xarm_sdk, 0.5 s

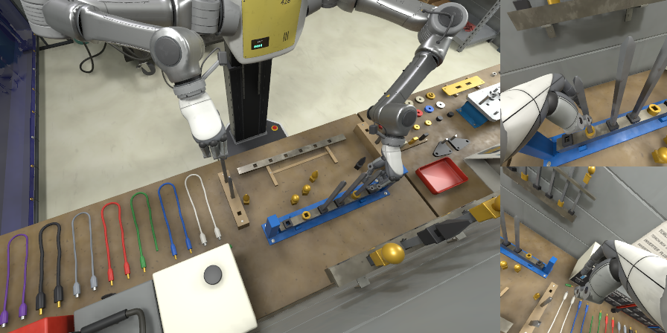R 549 -339 1217, 0 4 -100, 100 0 0, 15, tips 15 28 134, 16 73 135, 7 47 80, -11 43 71. L 713 107 963, 1 -42 -91, -100 -3 0, 1, tips 16 -37 134, 18 -61 135, 7 -48 68, -11 -47 60. Base. Camera 879 -390 1727, -44 18 -88, 38 92 0
right.set_servo_cartesian([549.3, -338.6, 1216.6, -179.9, -2.2, 89.9])
right.set_gripper_position(127)
right.move_thumb(14.9, 28.2, 134.2)
right.move_index(16.1, 72.9, 135.4)
right.move_middle(6.9, 46.8, 79.8)
right.move_ring(-10.8, 43.2, 70.9)
left.set_servo_cartesian([712.8, 107.5, 963.3, -179.9, -25.0, -88.2])
left.set_gripper_position(12)
left.move_thumb(16.4, -37.1, 133.6)
left.move_index(17.6, -61.2, 135.3)
left.move_middle(7.3, -48.3, 68.0)
left.move_ring(-10.7, -46.9, 60.3)
base.move(0.0, 0.0, 0.0)

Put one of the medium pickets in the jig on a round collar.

right.set_servo_cartesian([547.7, -384.7, 1232.3, -180.2, -11.0, 90.0])
right.set_gripper_position(129)
right.move_thumb(14.3, 28.0, 134.1)
right.move_index(15.8, 73.6, 135.4)
right.move_middle(6.9, 46.7, 79.6)
right.move_ring(-10.8, 43.3, 70.8)
left.set_servo_cartesian([708.4, 147.4, 980.7, -180.0, -25.0, -88.2])
left.set_gripper_position(91)
left.move_thumb(15.1, -29.4, 133.8)
left.move_index(16.5, -69.8, 135.1)
left.move_middle(7.3, -48.3, 70.0)
left.move_ring(-10.7, -44.9, 63.3)
base.move(0.0, -0.1, 0.0)
